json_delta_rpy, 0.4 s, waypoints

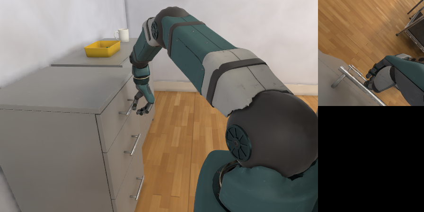R 419 -581 34, 60 0 -80, -80 0 -60, 7, tips 15 37 124, 21 58 125, 4 59 125. Camera 160 277 492, 16 -88 -45, -99 -16 -4

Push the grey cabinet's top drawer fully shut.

{"arm": {"position": {"x": -29.2, "y": 0.4, "z": 8.7}, "rotation": {"roll": -0.4, "pitch": 0.1, "yaw": -0.3}, "grip": 0.34, "thumb": {"thumb_x": 0.7, "thumb_y": -15.3, "thumb_z": 0.4}, "index": {"index_x": 0.0, "index_y": 10.0, "index_z": 0.0}, "middle": {"middle_x": 0.0, "middle_y": 10.0, "middle_z": 0.0}}}
